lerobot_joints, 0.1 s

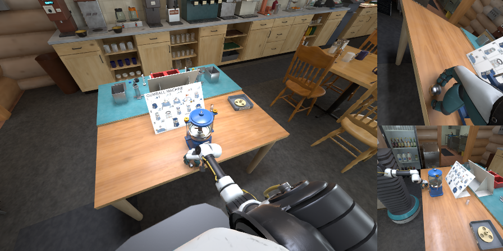R joints 6 10 77 40 -58 -55, 433 -230 17, 0 0 -100, 74 67 0, 45, tips 15 17 124, 24 78 126, 6 75 125, -10 40 60, -21 39 54. Torso joints 459. Base. Head -25 48. Camera 62 -37 839, 61 -28 -74, -42 -91 0
{"j1.pos": 6.0, "j2.pos": 10.0, "j3.pos": 76.6, "j4.pos": 39.8, "j5.pos": -58.0, "j6.pos": -54.9, "grip.pos": 47, "thumb_x.pos": 15.0, "thumb_y.pos": 16.6, "thumb_z.pos": 124.1, "index_x.pos": 23.8, "index_y.pos": 77.9, "index_z.pos": 125.5, "middle_x.pos": 5.9, "middle_y.pos": 74.9, "middle_z.pos": 124.8, "ring_x.pos": -9.9, "ring_y.pos": 40.3, "ring_z.pos": 60.3, "little_x.pos": -21.3, "little_y.pos": 39.3, "little_z.pos": 54.4, "t1.pos": 458.9, "forward.pos": 0.0, "left.pos": 0.0, "turn_left.pos": 0.0, "pan.pos": -24.9, "tilt.pos": 48.0}

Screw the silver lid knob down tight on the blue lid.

{"j1.pos": 5.0, "j2.pos": 9.5, "j3.pos": 77.6, "j4.pos": 39.2, "j5.pos": -57.9, "j6.pos": -54.6, "grip.pos": 47, "thumb_x.pos": 15.3, "thumb_y.pos": 15.9, "thumb_z.pos": 124.1, "index_x.pos": 23.3, "index_y.pos": 77.5, "index_z.pos": 125.4, "middle_x.pos": 5.9, "middle_y.pos": 76.6, "middle_z.pos": 125.0, "ring_x.pos": -9.9, "ring_y.pos": 41.0, "ring_z.pos": 63.3, "little_x.pos": -21.3, "little_y.pos": 39.3, "little_z.pos": 56.8, "t1.pos": 458.9, "forward.pos": 0.0, "left.pos": 0.0, "turn_left.pos": 0.0, "pan.pos": -24.8, "tilt.pos": 48.1}
